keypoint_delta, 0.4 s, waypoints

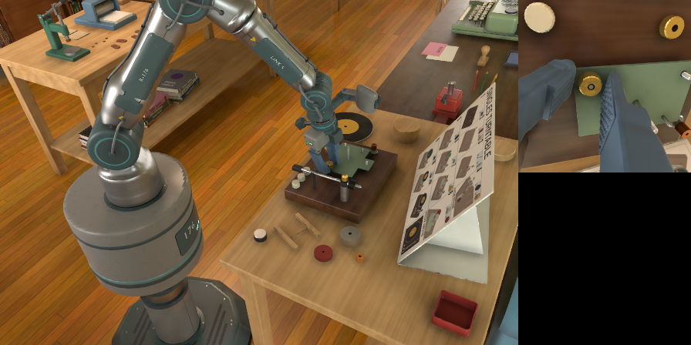R 123 804 1005, 17 97 15, 72 -23 65, 29. Base. Camera 876, -7 63 77, 99 10 0

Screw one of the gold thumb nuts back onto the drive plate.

R513500493493500506416499537 B500500500
